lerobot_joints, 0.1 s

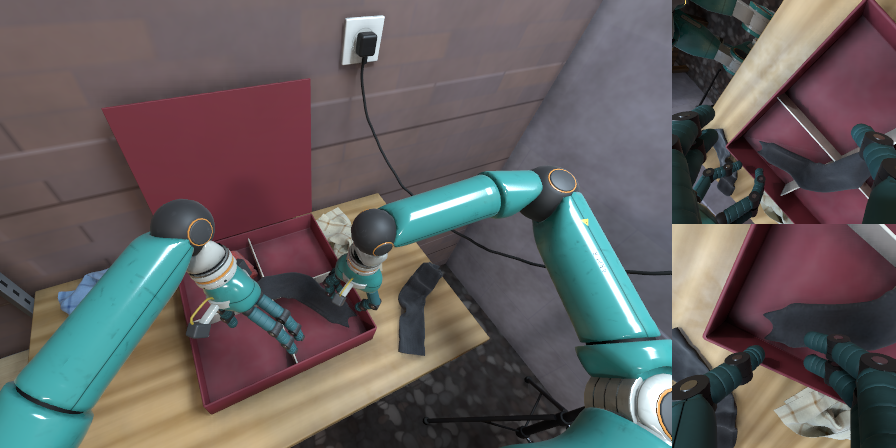R joints 135 54 -88 106 102 -80 50, 494 -48 829, 6 3 -100, 87 49 7, 34, tips 0 -26 146, 12 25 147, -12 25 147. L joints 121 67 -66 92 122 -101 -85, 486 143 906, -31 -22 -93, 76 54 -38, 120, tips 0 70 145, 12 -68 146, -12 -68 146. Torso joints 297. Base. Camera 252 190 1447, 53 -39 -75, -51 -85 8
{"right_j1.pos": 135.0, "right_j2.pos": 54.4, "right_j3.pos": -88.4, "right_j4.pos": 106.0, "right_j5.pos": 102.5, "right_j6.pos": -79.7, "right_j7.pos": 50.1, "right_grip.pos": 27, "right_thumb_x.pos": 0.0, "right_thumb_y.pos": -25.7, "right_thumb_z.pos": 145.8, "right_index_x.pos": 11.5, "right_index_y.pos": 25.4, "right_index_z.pos": 146.7, "right_middle_x.pos": -11.5, "right_middle_y.pos": 25.3, "right_middle_z.pos": 146.9, "left_j1.pos": 121.3, "left_j2.pos": 66.9, "left_j3.pos": -65.8, "left_j4.pos": 92.2, "left_j5.pos": 122.3, "left_j6.pos": -101.4, "left_j7.pos": -85.3, "left_grip.pos": 95, "left_thumb_x.pos": 0.0, "left_thumb_y.pos": 69.6, "left_thumb_z.pos": 145.3, "left_index_x.pos": 11.5, "left_index_y.pos": -67.7, "left_index_z.pos": 146.5, "left_middle_x.pos": -11.5, "left_middle_y.pos": -67.5, "left_middle_z.pos": 146.5, "t1.pos": 297.0, "forward.pos": 0.0, "left.pos": 0.0, "turn_left.pos": 0.0}

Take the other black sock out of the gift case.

{"right_j1.pos": 134.3, "right_j2.pos": 53.6, "right_j3.pos": -88.6, "right_j4.pos": 104.6, "right_j5.pos": 102.4, "right_j6.pos": -79.3, "right_j7.pos": 50.4, "right_grip.pos": 26, "right_thumb_x.pos": 0.0, "right_thumb_y.pos": -25.6, "right_thumb_z.pos": 145.7, "right_index_x.pos": 11.5, "right_index_y.pos": 24.4, "right_index_z.pos": 146.7, "right_middle_x.pos": -11.5, "right_middle_y.pos": 24.3, "right_middle_z.pos": 146.9, "left_j1.pos": 121.2, "left_j2.pos": 66.9, "left_j3.pos": -65.8, "left_j4.pos": 92.2, "left_j5.pos": 122.3, "left_j6.pos": -101.4, "left_j7.pos": -85.4, "left_grip.pos": 95, "left_thumb_x.pos": 0.0, "left_thumb_y.pos": 69.2, "left_thumb_z.pos": 144.9, "left_index_x.pos": 11.5, "left_index_y.pos": -67.4, "left_index_z.pos": 146.8, "left_middle_x.pos": -11.5, "left_middle_y.pos": -67.1, "left_middle_z.pos": 147.0, "t1.pos": 297.0, "forward.pos": 0.1, "left.pos": 0.1, "turn_left.pos": 0.0}
